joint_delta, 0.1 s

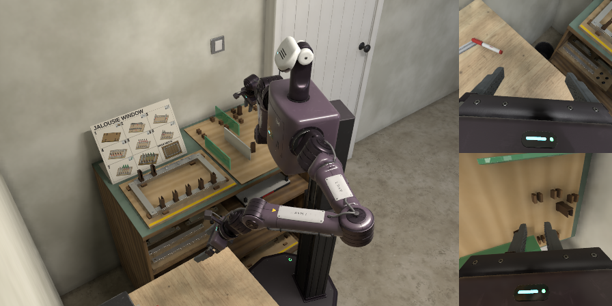R joints -1 12 104 96 -41 -88 -81, 25 -707 130, -2 -33 -94, 31 -90 31, 30. L joints 117 92 -127 128 -42 -9 90, 473 274 266, 56 -32 -77, -50 -87 0, 110. Torso joints 890. Base. Camera 599 1207 1425, -18 -76 -63, -97 25 -2

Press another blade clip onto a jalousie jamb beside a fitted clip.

R501605597376447396385500 L500499500500500500500500 B500500500
